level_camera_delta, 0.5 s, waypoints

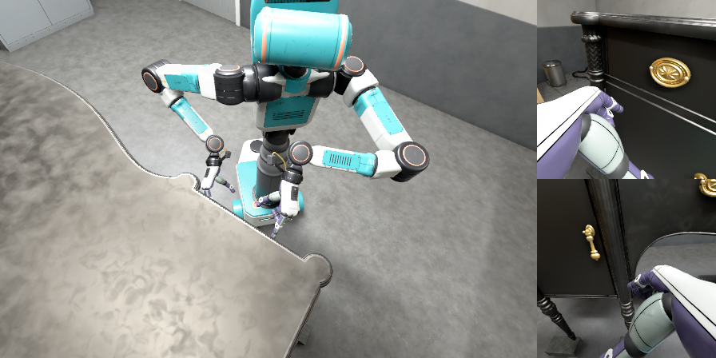R -122 1003 562, 52 70 -48, -68 0 -73, 93, tips 15 -10 122, 21 104 119, 4 105 123, -13 105 120, -28 101 99. L 46 767 364, -60 77 -24, -38 0 93, 65, tips 15 10 122, 15 -103 119, 6 -36 87, -9 -32 78, -18 -32 70. Camera 1630, 6 83 55, 100 -7 0

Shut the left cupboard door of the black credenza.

done
